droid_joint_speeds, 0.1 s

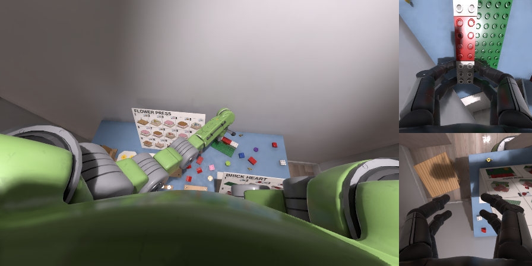R joints 87 -23 79 55 123 143 -49, 102 -589 1031, -1 0 -100, 6 100 0, 57, tips 18 -36 147, 18 37 146, -18 36 146, -18 -37 146. L joints -37 18 22 41 29 -96 40, 468 -90 826, 0 0 -100, -90 44 0, 25, tips 18 20 146, 18 -21 146, -18 -21 146, -18 21 146. Torso joints 845. Base. Camera 92 3 1669, 41 5 -91, 11 -99 0

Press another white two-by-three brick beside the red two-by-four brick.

[0.00, 0.01, 0.00, 0.00, 0.00, 0.00, 0.00, 0.54, 0.000, 0.000, 0.000, 0.000, 0.000, 0.000, 0.000, 0.000, 0.000, 0.000, 0.000, 0.000, 0.00, 0.04, -0.05, -0.04, -0.02, 0.06, -0.02, 0.92, 0.000, 0.000, 0.000, 0.000, 0.000, 0.000, 0.000, 0.000, 0.000, 0.000, 0.000, 0.000, 0.000, 0.000, 0.000, 0.00]
